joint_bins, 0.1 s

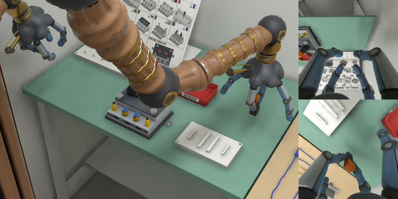R joints -4 26 16 72 -7 -97 -20, 716 -316 110, -1 0 -100, 99 15 -1, 17, tips 0 -19 178, 116 0 177, 0 18 179, -116 0 176. L joints 9 -37 3 144 3 -79 -48, 380 303 221, 46 7 -88, -72 61 -33, 50, tips 0 35 179, 35 0 179, 0 -35 179, -34 0 179. Torso joints 645. Base. Camera -348 -800 1102, 56 50 -66, 67 -74 0

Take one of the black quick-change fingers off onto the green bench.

133 133 128 115 127 135 124 3 128 128 128 128 128 128 128 128 128 128 128 128 128 128 128 128 128 128 128 64 128 128 128 128 128 128 128 128 128 128 128 128 128 128 128 128
